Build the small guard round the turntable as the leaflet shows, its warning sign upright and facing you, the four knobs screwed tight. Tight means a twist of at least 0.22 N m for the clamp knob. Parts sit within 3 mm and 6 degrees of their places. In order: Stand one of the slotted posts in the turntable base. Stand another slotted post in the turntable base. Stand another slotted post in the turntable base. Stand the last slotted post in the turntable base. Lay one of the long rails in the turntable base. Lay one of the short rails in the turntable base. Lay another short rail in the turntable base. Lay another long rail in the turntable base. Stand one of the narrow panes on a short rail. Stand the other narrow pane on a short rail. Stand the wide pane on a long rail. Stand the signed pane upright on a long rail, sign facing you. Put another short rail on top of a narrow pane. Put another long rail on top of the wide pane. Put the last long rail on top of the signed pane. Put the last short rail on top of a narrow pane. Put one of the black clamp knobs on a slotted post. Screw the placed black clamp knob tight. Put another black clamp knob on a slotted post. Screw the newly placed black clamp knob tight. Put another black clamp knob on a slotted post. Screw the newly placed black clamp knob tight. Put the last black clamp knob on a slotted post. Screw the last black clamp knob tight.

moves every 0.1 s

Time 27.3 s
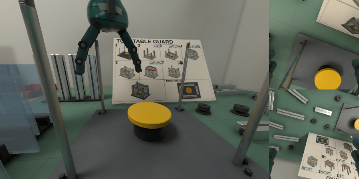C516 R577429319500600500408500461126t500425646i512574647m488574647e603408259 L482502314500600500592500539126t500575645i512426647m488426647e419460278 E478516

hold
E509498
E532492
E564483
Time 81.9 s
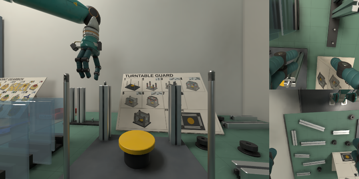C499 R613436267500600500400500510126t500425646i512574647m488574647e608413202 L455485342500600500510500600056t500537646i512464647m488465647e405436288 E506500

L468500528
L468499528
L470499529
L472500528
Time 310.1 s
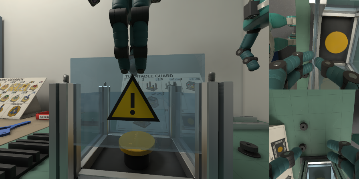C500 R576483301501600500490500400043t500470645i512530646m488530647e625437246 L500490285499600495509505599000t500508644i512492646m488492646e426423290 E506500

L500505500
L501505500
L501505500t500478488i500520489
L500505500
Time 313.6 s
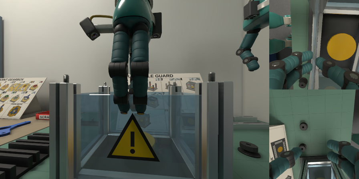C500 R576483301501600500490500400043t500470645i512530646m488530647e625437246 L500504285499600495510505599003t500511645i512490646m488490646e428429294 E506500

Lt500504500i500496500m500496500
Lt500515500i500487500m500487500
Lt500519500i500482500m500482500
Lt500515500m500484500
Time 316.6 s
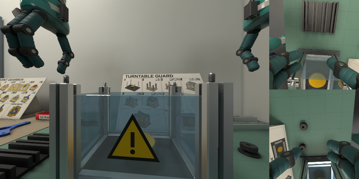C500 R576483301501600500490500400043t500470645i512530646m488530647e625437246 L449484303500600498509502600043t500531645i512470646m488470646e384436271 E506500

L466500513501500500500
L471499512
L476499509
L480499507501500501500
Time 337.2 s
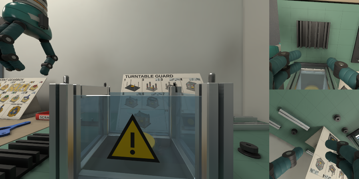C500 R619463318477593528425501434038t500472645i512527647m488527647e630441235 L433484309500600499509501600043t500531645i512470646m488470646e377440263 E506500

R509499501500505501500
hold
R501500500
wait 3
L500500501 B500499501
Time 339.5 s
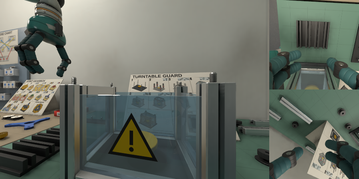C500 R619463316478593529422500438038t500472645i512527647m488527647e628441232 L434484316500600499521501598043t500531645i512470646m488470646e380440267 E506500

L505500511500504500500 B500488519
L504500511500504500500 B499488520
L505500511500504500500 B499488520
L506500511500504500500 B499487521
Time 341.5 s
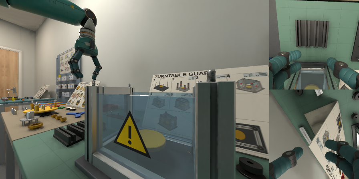C500 R618468319477593528424500435038t500472645i512527647m488527647e629446236 L448490340500600499553501585043t500531645i512470646m488470646e400445284 E506500

L510500510500505500500 B500486524
L510500511500504500500 B499486524
L509500510500504500500 B499486523
L509500508501505500500 B499486523
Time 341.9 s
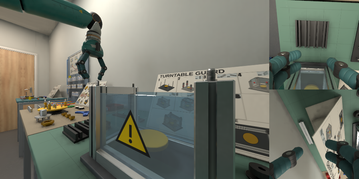C500 R623461317477593529422500437038t500472645i512527647m488527647e632439234 L457483347500600499561501580043t500531645i512470646m488470646e410438291 E506500

L510500508501505500500 B500486522
L510501509500504500500 B500486521
L509500509500504500500 B499487521
L509500507500504500500 B499488520
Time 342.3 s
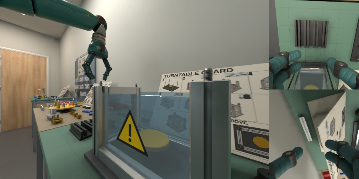C500 R623463321477593528423500436038t500472645i512527647m488527647e632440237 L461484352500600499565501576043t500531645i512470646m488470646e416440294 E506500

L509500506500504500500 B499488520
L508500507500504500500 B500488519
L509501507500504500500 B500489518
L509500506500503500500 B500490517
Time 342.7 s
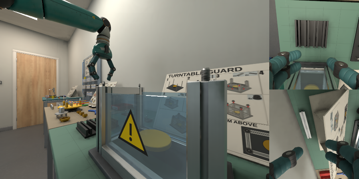C501 R620467319477593529422500437038t500472645i512527647m488527647e629444235 L463488354500600499570501571043t500531645i512470646m488470646e418444297 E506500

L507500505500503500500 B499490516
L506499504501503500500 B499491515
L507500504501503500500 B499491514
L507500505500503500500 B500492513
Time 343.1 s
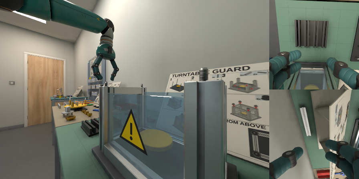C500 R623466320477593529423500437038t500472645i512527647m488527647e632444236 L468487357500600500573501568043t500531645i512470646m488470646e425444299 E506500

L506501504500503500500 B500492513
L505501504500502500500 B500493512
L505500503500502500500 B500494510
L505499502500502500500 B499495508
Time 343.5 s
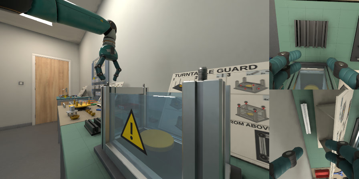C500 R623466320477593529422500437038t500472645i512527647m488527647e632444236 L471488359500600499576501565043t500531645i512470646m488470646e428445300 E506500

L503500502 B499495508
L503500502500501500500 B500496507
L503500502500502500500 B500497506
L502500502 B500497504
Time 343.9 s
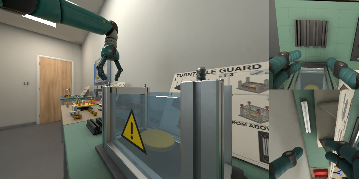C500 R623465314477593529422500437038t500472645i512527647m488527647e631443230 L472487355500600499578501563043t500531645i512470646m488470646e430444296 E506500

L501500501 B500498503
hold
hold
hold
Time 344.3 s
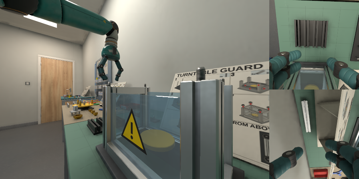C500 R623465314477593529422500438038t500472645i512527647m488527647e631443230 L473487355500600499578501562043t500531645i512470646m488470646e431444296 E506500

R501504502
R502509503
R503514505500499500500
R505519506
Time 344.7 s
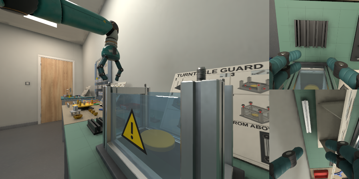C500 R623468315477593529422500437038t500472645i512527647m488527647e631444230 L473487355500600499578501563043t500531645i512470646m488470646e431444296 E506500

R506523508500499500500
R506527509
R506529508
R506530506
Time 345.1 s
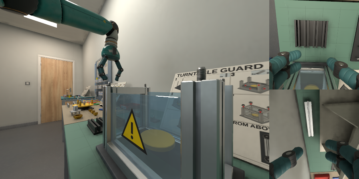C500 R626480319477593528423500436038t500472645i512527647m488527647e632446231 L473487355500600499578501563043t500531645i512470646m488470646e431444296 E506500

R505531504
R503531503
R501531503
R501532502500499501500
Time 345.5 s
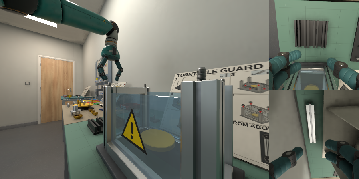C500 R627494320477593528423500436038t500472645i512527647m488527647e633450230 L473487355500600499578501563043t500531645i512470646m488470646e431444296 E506500

R500532501
R500532501
R500531502
R500530502
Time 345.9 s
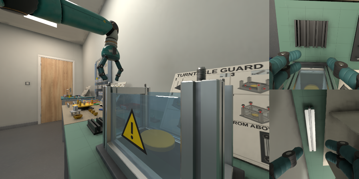C500 R627508321476593528423500436038t500472645i512527647m488527647e634453230 L473487355500600499578501563043t500531645i512470646m488470646e431444296 E506500

R500531502e500502502
R501531501
R501526500
R501524499
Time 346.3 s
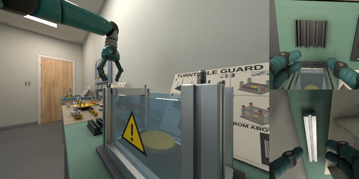C500 R628522321476593528423500436038t500472645i512527647m488527647e634455232 L473488355500600499578501563043t500531645i512470646m488470646e431445296 E506500

R500516500
R500511500
R500506500
hold
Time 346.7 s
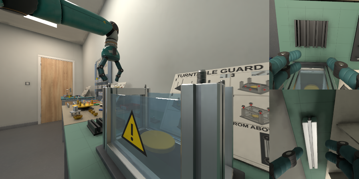C500 R628527321476593528423500436038t500472645i512527647m488527647e634456233 L473487355500600499578501563043t500531645i512470646m488470646e431445296 E506500

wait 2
R500501500
R500503501
R500505501
R500505501
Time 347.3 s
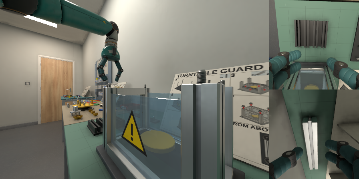C500 R628528322476593528423500436038t500472645i512527647m488527647e634457233 L473487355500600499578501563043t500531645i512470646m488470646e431445296 E506500

R501505500501501499500
R501505500
R500505501500500500500
R500505502
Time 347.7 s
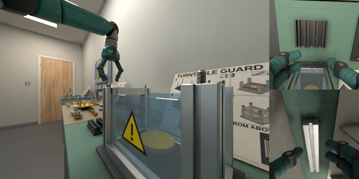C500 R628530322477593529423501436038t500472645i512527647m488527647e634457233 L473487355500600499578501563043t500531645i512470646m488470646e431445296 E506500

R500505501
R500505501
R500505501
R500505501
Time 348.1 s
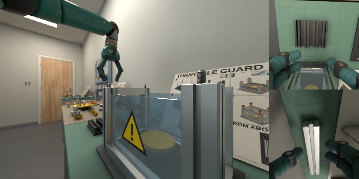C500 R628533322477593529423500436038t500472645i512527647m488527647e634458234 L473487355500600499578501563043t500531645i512470646m488470646e431445296 E506500

R500505502
R500505502
R500505501
R501505500
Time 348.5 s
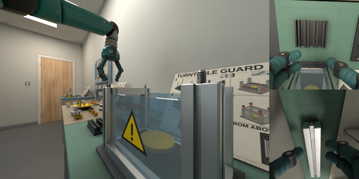C500 R628535323477593529423500436038t500472645i512527647m488527647e634459235 L473487355500600499578501563043t500531645i512470646m488470646e431445296 E506500

R501505500
R500505500
R500505500
R500506500
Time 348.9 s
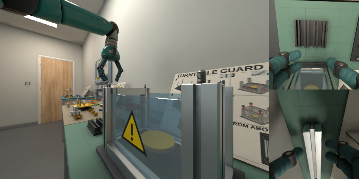C500 R628537323477593529423500436038t500472645i512527647m488527647e634459236 L473487355500600499578501563043t500531645i512470646m488470646e431445296 E506500

R500506500
R499505500
R499505500
R499506500
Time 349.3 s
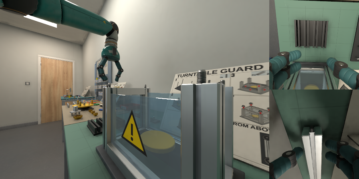C500 R628539323477593529423500436038t500472645i512527647m488527647e634460236 L473487355500600499578501563043t500531645i512470646m488470646e431445296 E506500

R500505500
R500503500
hold
R500501500
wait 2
Rt500505500i500495500m500495500
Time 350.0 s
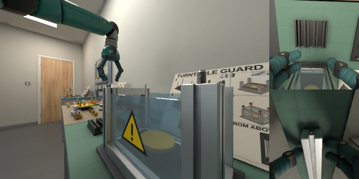C500 R628541323477593529423500436038t500472645i512527646m488527647e634461237 L473487355500600499578501563043t500531645i512470646m488470646e431445296 E506500

hold
Rt500505500m500495500
Rt500499500i500495500m500495500
Ri500495500m500495500
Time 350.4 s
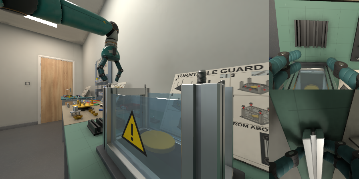C500 R628541323477593529423500436029t500476645i512523646m488522647e634461237 L473487355500600499578501563043t500531645i512470646m488470646e431445296 E506500

Rm500499500
Ri500495500m500501500
Ri500495500
Rt500507498i500496498m500494498
Rt500520493i500487495m500484495
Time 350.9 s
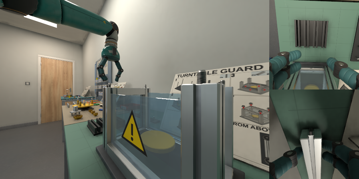C500 R628541323477593529423500436028t500474645i512519647m488520647e634461237 L473487355500600499578501563043t500531645i512470646m488470646e431445296 E506500

Rt500531486i500478490m500476490
Rt500525489i500481492m500481492
Rt500522491i500482493m500482493
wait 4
R500498500
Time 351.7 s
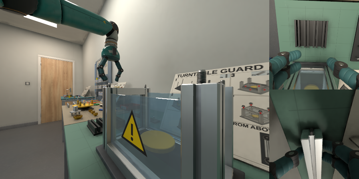C500 R628541323477593529423500436024t500477645i512518646m488518646e634461237 L473487355500600499578501563043t500531645i512470646m488470646e431445296 E506500

R500497500
R500495500
R500493500
R500491500
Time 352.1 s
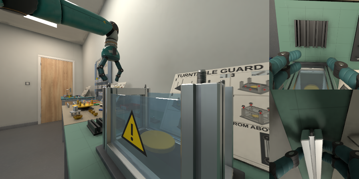C500 R628539323477593529423500436024t500477645i512518646m488518646e634460236 L473487355500600499578501563043t500531645i512470646m488470646e431445296 E506500

R500490499
R500490499t500525489i500480492m500479492
R500490500501501500500t500528487i500477491m500477490
R500491500t500531485i500475490m500474489
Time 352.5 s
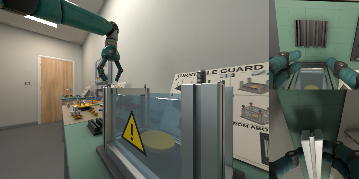C500 R628535323477593529423501436024t500477645i512518646m488518646e634459235 L473487355500600499578501563043t500531645i512470646m488470646e431445296 E506500

R500492499i500475489
R500494500
R500496500
hold
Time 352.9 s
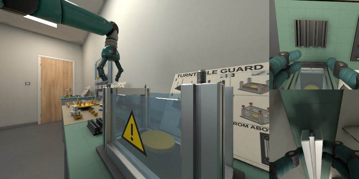C500 R628533323477593529423501437024t500477645i512518646m488518646e634458234 L473487355500600499578501563043t500531645i512470646m488470646e431445296 E506500

hold
hold
R499496500e501505498 Le500505502
R499492500
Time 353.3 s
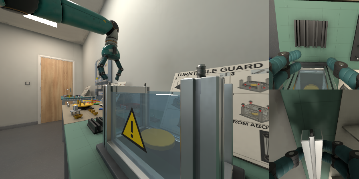C500 R628530323477593530423501437024t500477645i512518646m488518646e635457234 L473486355500600499578501562043t500531645i512470646m488470646e431444296 E506500

R500488499
R500480500
R500483497
R500478499
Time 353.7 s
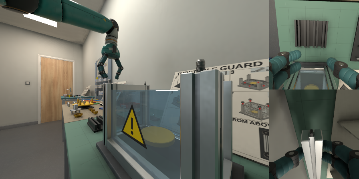C500 R623521331477593529423501436024t500477645i512518646m488518646e631454241 L468484363500600499578501563043t500531645i512470646m488470646e426442304 E506500

R500473500
R500470499
R500468499
R499467499
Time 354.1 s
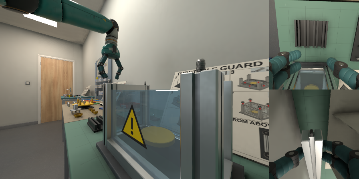C500 R623507331477593529423501436024t500477645i512518646m488518646e631452240 L468484363500600499578501563043t500531645i512470646m488470646e426442304 E506500

R498468499
R499468498
R499467498
R499467498
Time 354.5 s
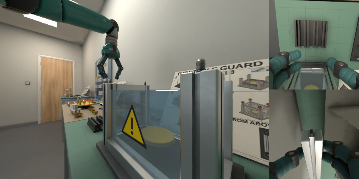C500 R622493330477593529423501436024t500477645i512518646m488518646e630450239 L468484363500600499578501563043t500531645i512470646m488470646e426442304 E506500

R498467498
R497468498
R497469497i500476490m500474487e496490503
R496469496
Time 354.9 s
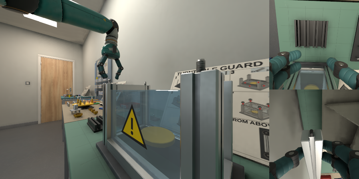C500 R621479329477593529423501436024t500477645i512518646m488518646e629447241 L468484363500600499578501563043t500531645i512470646m488470646e426442304 E506500

R496469495
R496471495
R495473495
R494476495
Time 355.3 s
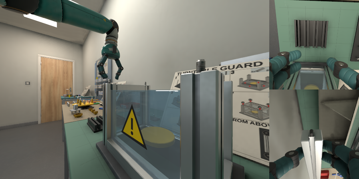C500 R619467327477593529423501436024t500477645i512518646m488518646e627444242 L468484363500600499578501563043t500531645i512470646m488470646e426442304 E506500

R495480495
R496484495
R497489496
R498493498
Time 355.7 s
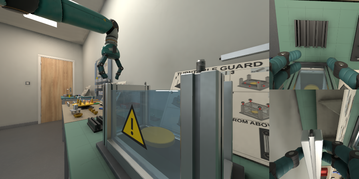C500 R618461325477593529423501436024t500477645i512518646m488518646e626442242 L468484363500600499578501563043t500531645i512470646m488470646e426442304 E506500

R499496499
R500498500
hold
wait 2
L500500499
